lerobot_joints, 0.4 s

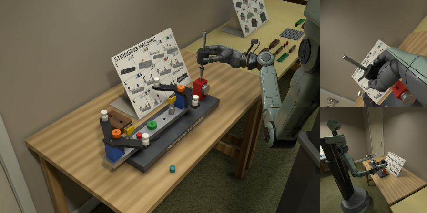R joints 11 11 108 78 -76 34, 595 159 257, -13 99 -3, 99 13 -8, 40, tips 14 27 148, 27 85 150, 5 87 150, -16 74 145. Torso joints 561. Base. Camera -584 579 895, 79 -15 -59, -19 -98 1
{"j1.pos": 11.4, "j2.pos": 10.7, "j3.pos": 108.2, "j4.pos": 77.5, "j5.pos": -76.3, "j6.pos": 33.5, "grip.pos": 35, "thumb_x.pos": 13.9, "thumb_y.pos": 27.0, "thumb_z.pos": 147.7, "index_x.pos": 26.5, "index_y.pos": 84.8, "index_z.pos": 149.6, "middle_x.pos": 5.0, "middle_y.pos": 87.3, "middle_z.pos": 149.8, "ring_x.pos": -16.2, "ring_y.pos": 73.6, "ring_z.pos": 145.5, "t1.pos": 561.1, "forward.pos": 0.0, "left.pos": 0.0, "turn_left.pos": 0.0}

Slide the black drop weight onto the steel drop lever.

{"j1.pos": 11.4, "j2.pos": 10.5, "j3.pos": 107.8, "j4.pos": 77.6, "j5.pos": -76.2, "j6.pos": 32.9, "grip.pos": 22, "thumb_x.pos": 21.4, "thumb_y.pos": 60.9, "thumb_z.pos": 137.4, "index_x.pos": 26.4, "index_y.pos": 62.1, "index_z.pos": 143.1, "middle_x.pos": 5.1, "middle_y.pos": 73.7, "middle_z.pos": 146.0, "ring_x.pos": -16.2, "ring_y.pos": 73.5, "ring_z.pos": 145.4, "t1.pos": 561.3, "forward.pos": 0.0, "left.pos": 0.0, "turn_left.pos": 0.0}
